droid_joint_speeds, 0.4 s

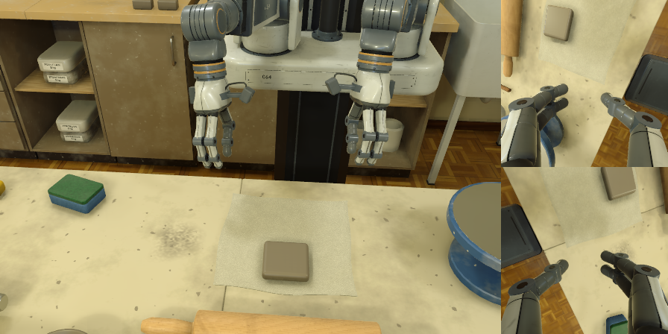R joints 13 99 17 10 -85 4, 540 -237 109, 28 12 -95, 93 -29 24, 47, tips 0 -33 146, 12 32 147, -12 32 147. L joints -17 103 35 -1 -84 30, 551 24 139, 31 -7 -95, -93 -23 -29, 48, tips 0 33 145, 12 -32 146, -12 -32 146. Torso joints 621. Camera 1250 -124 606, -80 -6 -59, -8 100 0

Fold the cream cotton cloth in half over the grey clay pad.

[-0.24, -0.13, 0.000, -0.26, 0.08, -0.14, 0.62, 0.000, 0.000, 0.000, 0.000, 0.000, 0.000, 0.000, 0.000, 0.000, -0.13, -0.23, -0.008, -0.13, 0.19, -0.21, 0.62, 0.000, 0.000, 0.000, 0.000, 0.000, 0.000, 0.000, 0.000, 0.000, 0.000]
